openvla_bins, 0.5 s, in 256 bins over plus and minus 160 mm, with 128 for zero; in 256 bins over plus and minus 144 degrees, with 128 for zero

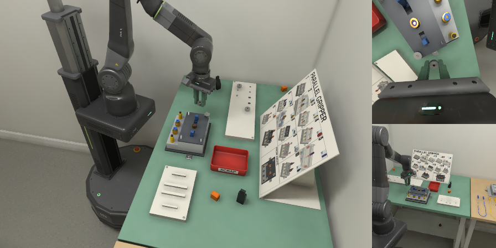R 57 -90 1077, 1 73 68, -82 -38 42, 22. Base. Camera 774, -1 -73 -68

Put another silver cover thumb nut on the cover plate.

94 143 118 128 119 119 0 128 128 128
